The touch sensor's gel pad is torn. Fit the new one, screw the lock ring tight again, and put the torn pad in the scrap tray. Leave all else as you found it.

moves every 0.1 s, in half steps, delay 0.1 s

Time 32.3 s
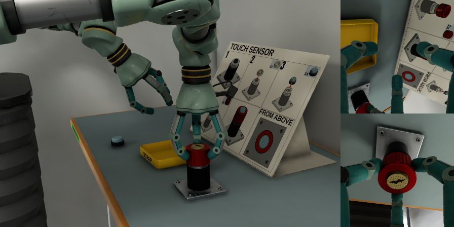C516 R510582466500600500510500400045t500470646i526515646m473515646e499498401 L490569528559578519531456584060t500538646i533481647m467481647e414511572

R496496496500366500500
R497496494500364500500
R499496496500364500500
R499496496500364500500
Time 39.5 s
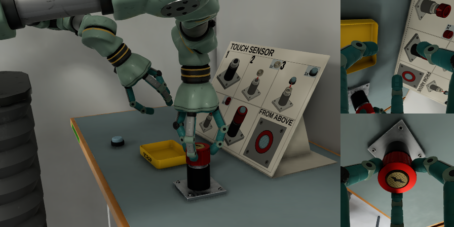C516 R510582466500600501574500433045t500469646i526516646m474515645e498496401 L490569528559578519531456584060t500538646i533481647m467481647e414510572

R497496497500366500500
R499496496500364500500
R497496497500364500500
R497496497500364500500
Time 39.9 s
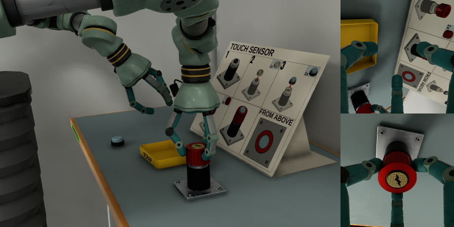C516 R510582466500600500600500509045t500470646i526516646m474515645e498494402 L490569528559578519531456584060t500538646i533481647m467481647e414510572

R497496497500374500500
R499496496500412500500
R497496497500456500500
hold
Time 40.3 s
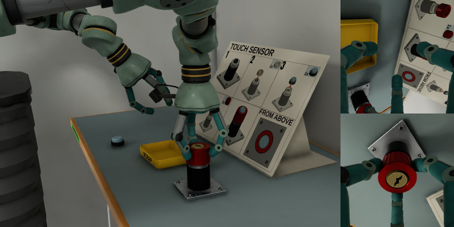C516 R510582466500600500572500570045t500470646i526516646m474515645e498493403 L490569528559578519531456584060t500538646i533481647m467481647e414510572

hold
hold
R497496497501510499500t500511496i485490494m515492494
R497496497500524500500t500500499i499500500m501500500
R499496496500542500500t500499500i501501500m499500500
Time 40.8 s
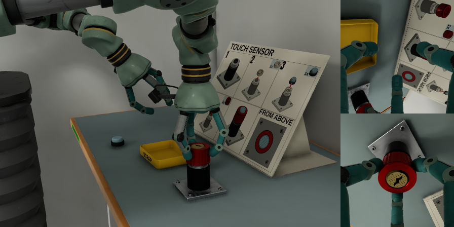C516 R510582466500600500571500571045t500469646i526516646m474515646e498493403 L490569528559578519531456584060t500538646i533481647m467481647e414510572

R497498497500558500500t500498500i502501500m498501500
R497498497500582500500t500497500i502502500m497501500
R499498499500606500500t500494500i505503500m494503500
R500498497500620500500m494503500
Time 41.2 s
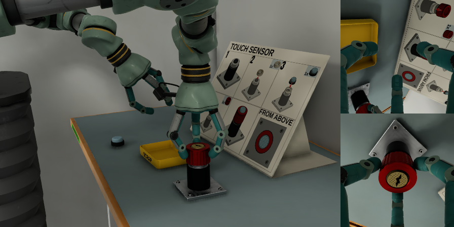C516 R510582466500600500590500544051t500467646i529517647m471517646e498493403 L490569528559578519531456584060t500538646i533481647m467481647e414510572

R500498497500626500500
R499498496500628500500t500498501
R497498497500628500500i501500500m500500501
R497498497500626500500
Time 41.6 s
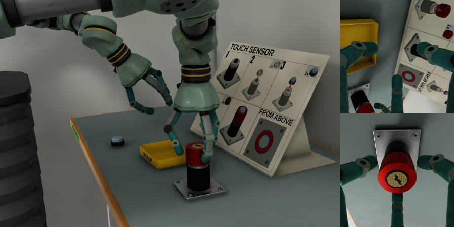C516 R510582466500600500595500469062t500461646i533520647m466520646e498495402 L490569528559578519531456584060t500538646i533481647m467481647e414510572

R497498497500626500500
R497496497500628500500
R499496499500628500500
R499498499500626500500
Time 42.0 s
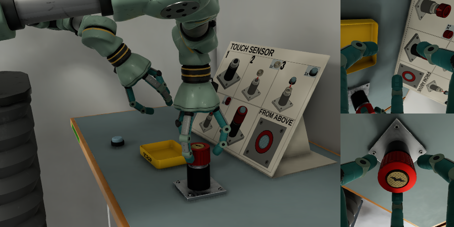C516 R510582466500600500546500411062t500461647i534520647m466520647e499497401 L490569528559578519531456584060t500538646i533481647m467481647e414510572

R499498499500626500500
R499498496500628500500
R499498496500628500500
R497498497500628500500
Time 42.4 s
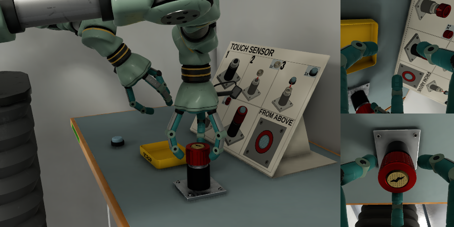C516 R510582466500600500469500405062t500461647i534520647m466520647e499499400 L490569528559578519531456584060t500538646i533481647m467481647e414510572

R497498497500626500500
R499496499500626500500
R497498497500626500500e500510500
R499498499500628500500
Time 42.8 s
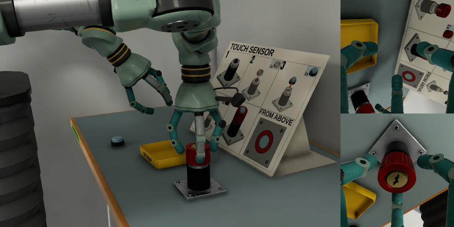C516 R510582466500600500411500455062t500461647i534520647m466520647e499502399 L490569528559578519531456584060t500538646i533481647m467481647e414510572

R497498497500628500500
R499496499500628500500
R497498497500626500500
R499498499500626500500
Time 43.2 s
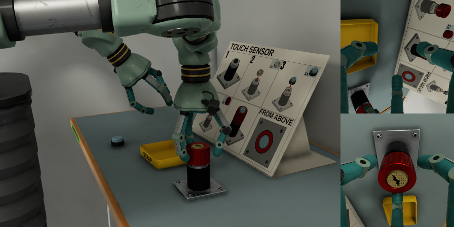C516 R510582466500600500405500531062t500461647i534520647m466520647e499504398 L490569528559578519531456584060t500538646i533481647m467481647e414511572

R497498497501626501500
R497496497501628501500
R499498496500620500500
R497498497499584501500
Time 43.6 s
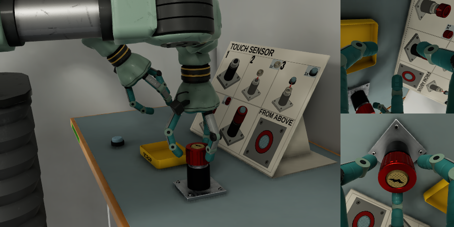C516 R510582466500600501455499589062t500461647i534520647m466520647e500507397 L490569528559578519531456584060t500538646i533481647m467481647e414511572

R499498499500542500500
hold
hold
hold
